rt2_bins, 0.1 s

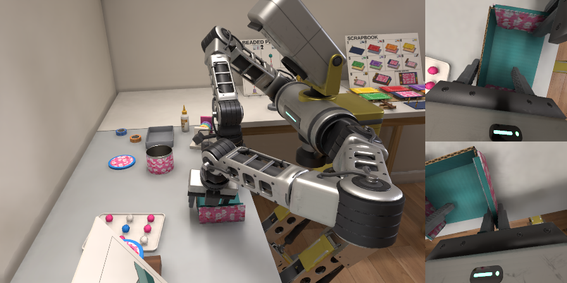R 306 59 823, 0 0 -100, -11 -99 0, 9. L 382 147 824, 9 -44 -89, -98 11 -16, 70. Base. Camera 462 788 1321, -13 -89 -44, -99 16 -3

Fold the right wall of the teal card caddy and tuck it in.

0 128 129 128 128 128 128 240 130 129 145 128 128 128 80 128 128 128
